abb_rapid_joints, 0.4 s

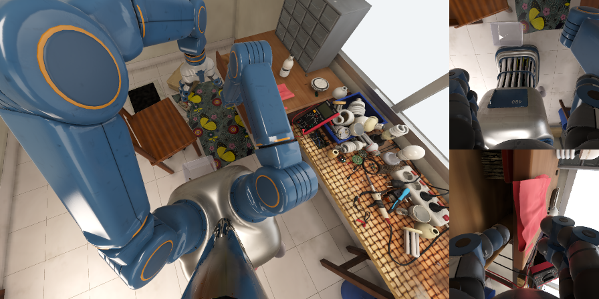R joints 1 69 -17 92 -90 70 161, 482 -414 151, 0 -92 -38, 0 -38 92, 33, tips 0 -28 116, 15 27 117, -15 28 117. L joints -47 42 -15 87 -7 64 128, 439 -88 387, 0 0 -100, 0 -100 0, 115, tips 0 72 116, 15 -71 117, -15 -71 117. Torso joints 119. Camera 33 -20 813, 34 -13 -93, -36 -93 0
T_ROB_R: MoveAbsJ [0.6,68.8,-17.1,92.3,-90.5,70.4,160.9], vmax, fine, tool0;
T_ROB_R: g_MoveTo 32.8;
T_ROB_R: Set_thumb [0.0,-28.1,115.8];
T_ROB_R: Set_index [15.1,27.0,117.1];
T_ROB_R: Set_middle [-15.3,27.5,116.9];
T_ROB_L: MoveAbsJ [-46.7,41.9,-15.0,87.1,-7.2,63.8,128.2], vmax, fine, tool0;
T_ROB_L: g_MoveTo 114.6;
T_ROB_L: Set_thumb [0.0,72.0,115.6];
T_ROB_L: Set_index [15.2,-70.6,117.3];
T_ROB_L: Set_middle [-15.2,-70.6,117.3];
Set_torso [119.4];

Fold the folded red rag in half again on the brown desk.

T_ROB_R: MoveAbsJ [2.3,70.8,-19.4,90.0,-92.5,69.8,161.4], vmax, fine, tool0;
T_ROB_R: g_MoveTo 32.5;
T_ROB_R: Set_thumb [0.0,-28.6,116.1];
T_ROB_R: Set_index [15.1,27.0,118.1];
T_ROB_R: Set_middle [-15.3,26.5,116.9];
